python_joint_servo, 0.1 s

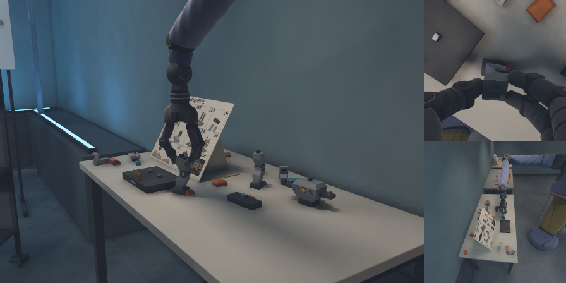R joints 95 67 -120 108 -65 -6 -130, 631 -511 118, 0 -1 -100, -19 -98 1, 27, tips 0 -25 175, 15 25 177, -15 24 178. Torso joints 858. Base. Camera -554 -810 437, 96 16 -21, 17 -99 0
arm.servo_j([1.655, 1.164, -2.101, 1.877, -1.132, -0.113, -2.269])
arm.gripper.move(0.027)
arm.move_thumb(0.000, -0.025, 0.175)
arm.move_index(0.015, 0.025, 0.177)
arm.move_middle(-0.015, 0.024, 0.178)
torso.move(0.858)
base.move(0.000, 0.000, 0.000)

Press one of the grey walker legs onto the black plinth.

arm.servo_j([1.670, 1.172, -2.093, 1.891, -1.151, -0.107, -2.263])
arm.gripper.move(0.012)
arm.move_thumb(0.000, -0.001, 0.166)
arm.move_index(0.015, 0.007, 0.171)
arm.move_middle(-0.015, 0.004, 0.171)
